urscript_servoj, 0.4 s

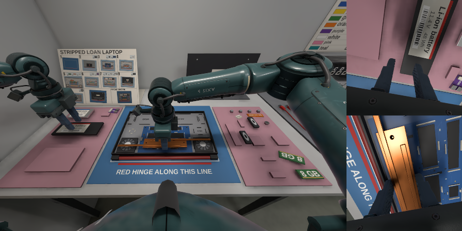R joints 101 13 -100 103 -81 81 1, 378 17 42, 0 0 -100, 100 -3 0, 39. L joints 119 66 -116 101 -79 88 -61, 443 365 90, 0 0 -100, 100 -4 0, 33. Torso joints 248. Base. Head -2 41. Camera 113 -3 402, 75 -3 -66, -4 -100 0
servoj([1.7649, 0.2250, -1.7435, 1.8030, -1.4142, 1.4054, 0.0120]) # right
rq_move(164) # right
servoj([2.0764, 1.1565, -2.0293, 1.7566, -1.3735, 1.5444, -1.0563]) # left
rq_move(180) # left
set_torso([0.248])
set_base([0.000, 0.000, 0.0000])
set_head([-0.0406, 0.7193])

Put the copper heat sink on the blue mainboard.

servoj([1.7621, 0.2264, -1.7451, 1.8056, -1.4185, 1.4013, 0.0114]) # right
rq_move(186) # right
servoj([2.0789, 1.1568, -2.0279, 1.7564, -1.3719, 1.5472, -1.0564]) # left
